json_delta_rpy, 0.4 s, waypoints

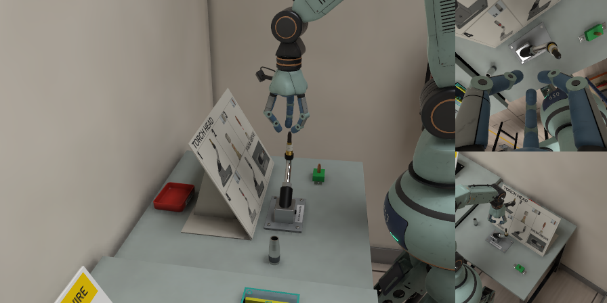R 321 -107 266, 1 2 -100, -97 -25 -1, 26, tips 0 -22 146, 17 10 146, -18 11 145. Base. Camera 466 945 722, 1 -90 -44, -100 1 -4

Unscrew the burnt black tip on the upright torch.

{"arm": {"position": {"x": -13.7, "y": -52.2, "z": -43.1}, "rotation": {"roll": -0.8, "pitch": 0.6, "yaw": -29.4}, "grip": 0.21, "thumb": {"thumb_x": 0.0, "thumb_y": -0.8, "thumb_z": 0.2}, "index": {"index_x": 2.8, "index_y": 1.2, "index_z": 1.0}, "middle": {"middle_x": -1.7, "middle_y": 0.3, "middle_z": 1.1}}, "base": {"forward": -0.1, "left": 0.0, "turn_left": 0.0}}
